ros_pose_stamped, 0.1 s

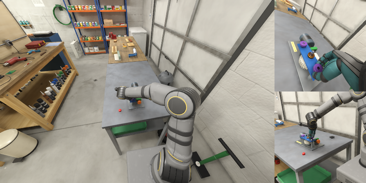R 503 116 93, 23 15 -96, 54 -84 0, 23, tips 13 21 104, 19 56 105, 6 57 105. Base. Camera 21 147 627, 72 -11 -69, -15 -99 0
pose: {position: {x: 0.5033, y: 0.1161, z: 0.0925}, orientation: {x: -0.951, y: -0.277, z: -0.133, w: 0.038}}
gripper: {position: 0.0230}
thumb: {thumb_x: 0.0128, thumb_y: 0.0211, thumb_z: 0.1041}
index: {index_x: 0.0195, index_y: 0.0564, index_z: 0.1046}
middle: {middle_x: 0.0057, middle_y: 0.0572, middle_z: 0.1046}
base: {forward: 0.0000, left: 0.0000, turn_left: 0.000}

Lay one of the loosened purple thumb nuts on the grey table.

pose: {position: {x: 0.5029, y: 0.1158, z: 0.1052}, orientation: {x: -0.951, y: -0.277, z: -0.133, w: 0.038}}
gripper: {position: 0.0077}
thumb: {thumb_x: 0.0131, thumb_y: 0.0299, thumb_z: 0.1020}
index: {index_x: 0.0189, index_y: 0.0535, index_z: 0.1038}
middle: {middle_x: 0.0047, middle_y: 0.0532, middle_z: 0.1036}
base: {forward: 0.0001, left: -0.0001, turn_left: 0.000}
